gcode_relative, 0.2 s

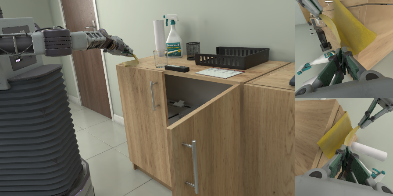R 546 366 873, 43 76 -49, 28 41 87, 2. L 520 543 864, 80 -34 -49, -47 16 -87, 2. Camera 850 -1162 1091, -13 94 -31, 99 11 -11

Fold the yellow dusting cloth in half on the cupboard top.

T1 G91 G1 X-2.3 Y-1.3 Z-2.3 A0.0 B-0.2 C1.0 S0.0
T2 G91 G1 X-3.7 Y-1.1 Z-2.6 A0.0 B-0.2 C1.0 S4.8
